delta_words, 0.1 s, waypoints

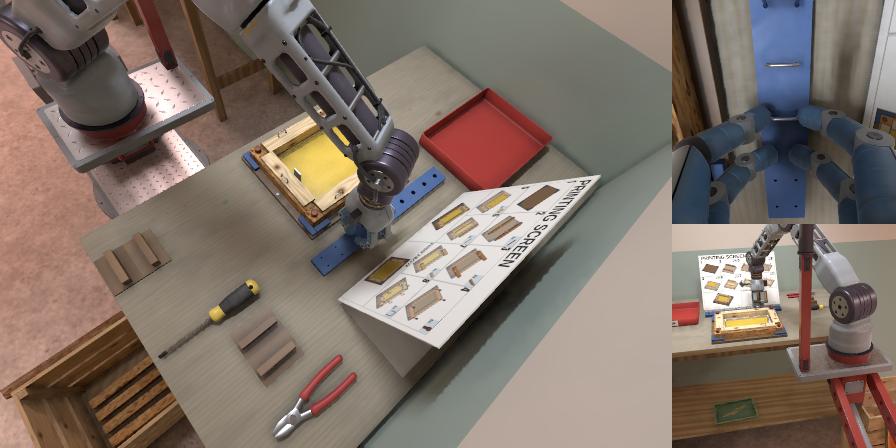R 119 651 296, 0 100 0, 65 0 -76, 21, tips 18 -18 147, 18 19 147, -18 12 145, -18 -14 145. Base. Camera 1505, 9 90 43, 100 -10 0

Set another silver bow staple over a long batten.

R up 8 tipleft 1 close 15t500503499i500497499m500503500r500497500 B500500500
